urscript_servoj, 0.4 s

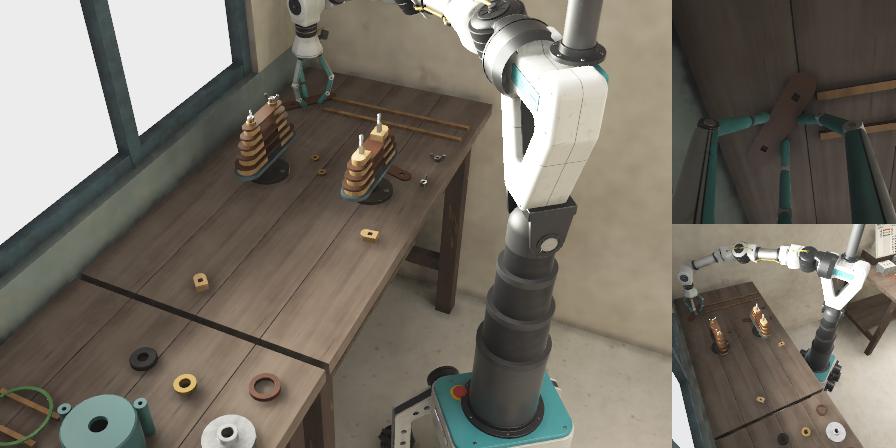R joints 68 82 -103 32 -60 68 20, 325 -842 12, 0 0 -100, -25 97 0, 45, tips 0 -32 199, 23 15 199, -23 15 198. Torso joints 370. Base. Camera 546 1008 1051, -12 -77 -63, -98 17 -3
servoj([1.1795, 1.4343, -1.7918, 0.5569, -1.0396, 1.1941, 0.3428])
rq_move(189)
set_thumb([0.000, -0.032, 0.199])
set_index([0.023, 0.015, 0.199])
set_middle([-0.023, 0.015, 0.198])
set_torso([0.370])
set_base([0.000, 0.000, 0.0000])

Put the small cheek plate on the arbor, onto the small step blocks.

servoj([1.1924, 1.4394, -1.7885, 0.5633, -1.0543, 1.2044, 0.3483])
rq_move(220)
set_thumb([0.000, -0.023, 0.198])
set_index([0.019, 0.010, 0.197])
set_middle([-0.019, 0.011, 0.197])
set_base([0.000, 0.000, 0.0001])
